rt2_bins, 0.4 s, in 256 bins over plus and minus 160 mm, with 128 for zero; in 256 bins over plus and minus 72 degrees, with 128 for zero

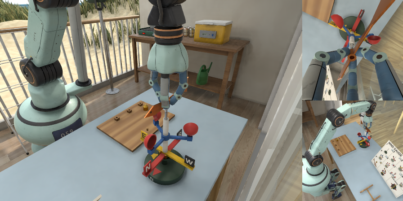R 553 77 1019, -1 4 -100, 100 -7 -2, 12, tips 0 -15 146, 11 6 147, -13 8 146. Base. Camera 758 -238 1240, -55 66 -51, 78 63 -2

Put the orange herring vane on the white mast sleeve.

0 128 129 120 128 128 127 255 128 128 128 128 128 128 128 128 128 128 128 128
